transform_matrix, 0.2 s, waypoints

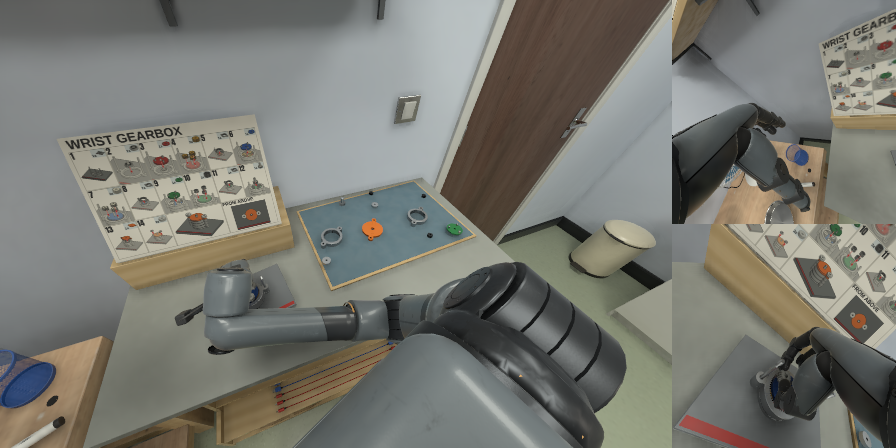R 505 -44 51, 6 -2 -100, 97 -23 6, 4, tips 16 31 107, 25 58 109, 6 45 64, -14 43 57. L 480 218 432, 0 0 -100, -92 -40 0, 96, tips 17 13 122, 29 -106 123, 6 -107 125, -18 -107 121. Base. Head -38 45. Camera 114 -51 601, 55 -44 -71, -62 -78 0
right matrix: 0.230 0.971 0.061 0.505 0.973 -0.229 -0.023 -0.044 -0.008 0.065 -0.998 0.051; gripper: 0.004; thumb: 0.016 0.031 0.107; index: 0.025 0.058 0.109; middle: 0.006 0.045 0.064; ring: -0.014 0.043 0.057
left matrix: 0.395 -0.919 -0.003 0.480 -0.919 -0.395 -0.001 0.218 -0.001 0.003 -1.000 0.432; gripper: 0.096; thumb: 0.017 0.013 0.122; index: 0.029 -0.106 0.123; middle: 0.006 -0.107 0.125; ring: -0.018 -0.107 0.121
base: 0.000 0.000 0.000
head: -0.671 0.786

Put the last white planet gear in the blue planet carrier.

right matrix: 0.230 0.971 0.061 0.505 0.973 -0.229 -0.022 -0.044 -0.008 0.065 -0.998 0.047; gripper: 0.000; thumb: 0.018 0.040 0.104; index: 0.024 0.048 0.104; ring: -0.013 0.042 0.057
left matrix: 0.380 -0.925 -0.003 0.480 -0.925 -0.380 -0.001 0.218 0.000 0.003 -1.000 0.431
base: 0.000 0.000 0.001
